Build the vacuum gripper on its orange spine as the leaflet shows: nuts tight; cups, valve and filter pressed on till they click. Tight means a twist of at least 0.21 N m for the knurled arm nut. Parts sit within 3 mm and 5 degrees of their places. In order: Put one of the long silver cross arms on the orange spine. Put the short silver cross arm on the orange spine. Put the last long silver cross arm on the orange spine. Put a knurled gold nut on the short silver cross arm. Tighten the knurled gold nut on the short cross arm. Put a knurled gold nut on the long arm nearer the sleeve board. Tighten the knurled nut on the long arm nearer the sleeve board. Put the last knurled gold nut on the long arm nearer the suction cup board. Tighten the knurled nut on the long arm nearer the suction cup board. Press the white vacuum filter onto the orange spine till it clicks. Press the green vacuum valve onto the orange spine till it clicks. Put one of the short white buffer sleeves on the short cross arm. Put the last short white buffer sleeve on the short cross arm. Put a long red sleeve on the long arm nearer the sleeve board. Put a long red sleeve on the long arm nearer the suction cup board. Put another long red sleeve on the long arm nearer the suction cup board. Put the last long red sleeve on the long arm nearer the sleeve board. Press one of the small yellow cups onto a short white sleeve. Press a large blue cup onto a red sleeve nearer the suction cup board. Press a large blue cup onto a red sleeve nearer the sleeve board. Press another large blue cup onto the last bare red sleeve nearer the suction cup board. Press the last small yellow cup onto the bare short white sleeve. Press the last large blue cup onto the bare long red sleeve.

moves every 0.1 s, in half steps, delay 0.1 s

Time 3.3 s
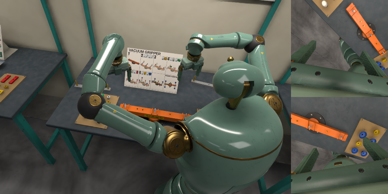C546 R566669450500600500592500539110e638615455 L471654419499600501592500539110e460616349

hold
hold
hold
R517516515500514500500 L494514482
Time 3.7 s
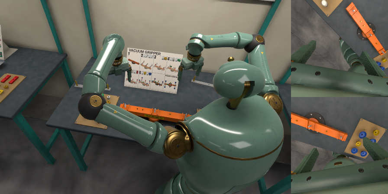C546 R566669450501600500592500540110e638615455 L471654419500600501592500539110e461616349

R533534533500530500500 L480532464
R545550549500544500500 L471546451
R553558559500552500500 L467554442
R558560563500556500500 L468554440498500500500
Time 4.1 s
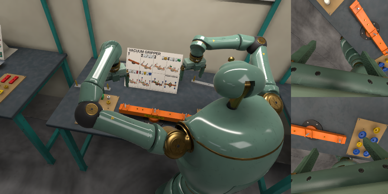C546 R572675457500600500598500521110e645620457 L468660413499600501592500539110e457622342

R558562563500556500460 L471550445
R558562563500556500460 L479536460
R558562563502556500460 L486522474
R560562563502556500482 L493510486
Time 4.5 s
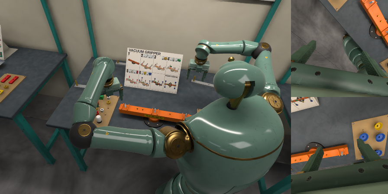C546 R584689470500600499598500478070e656629459 L461671402500600501592500539110e454632331

R560562565502556500500 L499504496
R558562564500556500500
R556562562500556500500
R558562563502556500500
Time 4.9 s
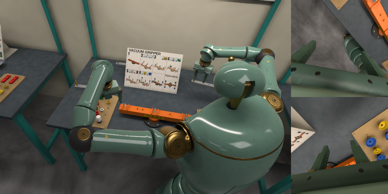C546 R597703484499600499580500440052e665638459 L460672400500600500592500539110e454634330

R558562563502556500500
R558562563502556500500
R558562564502556500500
R558562564502556500500
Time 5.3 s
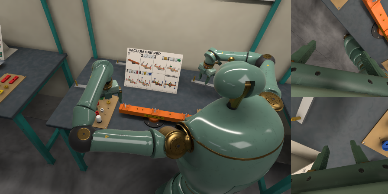C546 R610717498499600500548500412052e669647458 L460672400500600500592500539110e454634330

R558562564502556500500
R558560564502556500500
R556560564502556500500
R552558561502554500500
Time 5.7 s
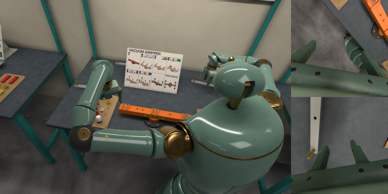C546 R623731512499600500507500400052e669655459 L460672400500600500592500539110e454634330

R546552553502548499500
R537540542502538499500
R522526528504524501500
R509510513504510501500
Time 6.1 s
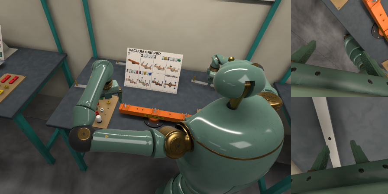C546 R633742523500600501471501404052e662663460 L460672400500600500592500539110e454634330

R501500504502502500500
hold
hold
hold
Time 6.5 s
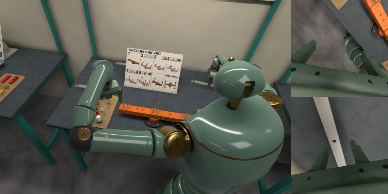C546 R635744525500600502467502406052e661665461 L460672400500600500592500539110e454634330

hold
L500498498
hold
R500498500 L500498498
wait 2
R504510507506500500500
R511522515515498500500
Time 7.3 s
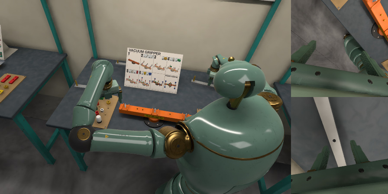C546 R634744525500600502467502406052e661665461 L460672400500600500592500539110e454634330

R511532513512498501500
R508536508508498500500
R503528505
R500518502502500500500
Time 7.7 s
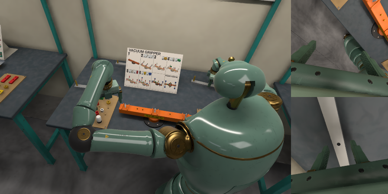C546 R636750528500600510468509406052e661668460 L460672400500600500592500539110e454634330

hold
hold
hold
hold
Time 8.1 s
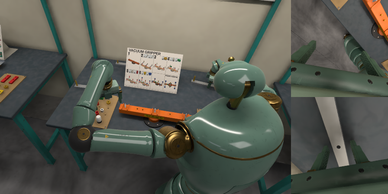C546 R636753528500599511468510406052e660670460 L460672400500600500592500539110e454634330

R500500500500500500466
hold
hold
hold
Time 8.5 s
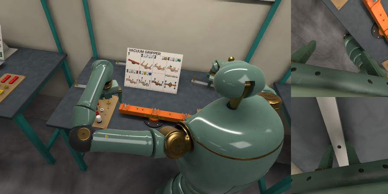C546 R636753528500599511468510406030e660670460 L460672400500600500592500539110e454634330

hold
hold
hold
R502498499
R503500497
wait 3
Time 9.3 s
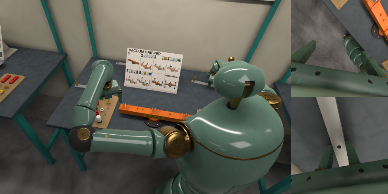C546 R636753528500599510468510406030e661670460 L460672400500600500592500539110e454634330

R496470493500498500500
R489440485500492500500
R476422467500482500500
R461420442500472502500
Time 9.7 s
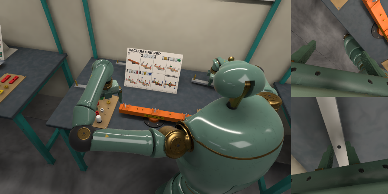C546 R635745526500599510472510404030e665666459 L460672400500600500592500539110e454634330

R451430427500464502500
R444444420498458501500
R441458415496456499500
R438466412498456500500
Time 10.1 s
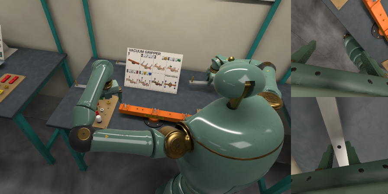C546 R624732510496600509500509400030e675657456 L460672400500600500592500539110e454634330

R438472412498456501500
R438472412498454501500
R439472410498454500500
R439472410498454500500
